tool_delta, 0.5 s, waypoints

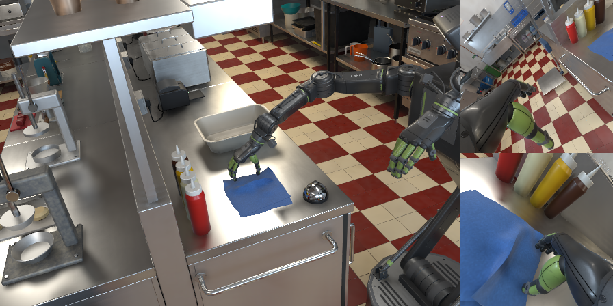R -47 920 1332, -1 100 1, -97 -1 -24, 79, tips 14 0 125, 21 94 125, 4 94 125, -12 95 121, -28 96 107. L 379 606 858, 0 100 0, 95 0 31, 96, tips 15 12 123, 21 -106 124, 4 -106 125, -13 -107 122, -28 -104 102. Camera 1836, -6 52 85, 99 12 0

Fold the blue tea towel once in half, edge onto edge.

R558496501500500500500t502500500i500500500m499500501r500500500 L500500500500500500500
